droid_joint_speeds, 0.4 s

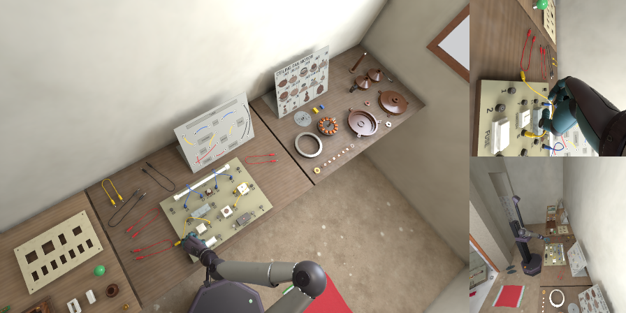R joints 56 62 57 132 7 -31 -117, 492 42 112, 56 -23 -80, 45 89 6, 11, tips 18 28 106, 18 65 108, 6 44 74, -10 40 66, -22 39 59. Torso joints 735. Base. Camera 355 14 1323, 35 -20 -91, -31 -95 9

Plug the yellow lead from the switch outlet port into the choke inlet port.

[-0.33, -0.09, 0.04, -0.10, 0.67, -0.07, 0.28, 0.88, 0.000, 0.000, 0.000, 0.000, 0.000, 0.000, 0.000, 0.000, 0.000, 0.000, 0.000, 0.000, 0.000, 0.000, 0.000, -0.003, 0.000, 0.000, 0.000]
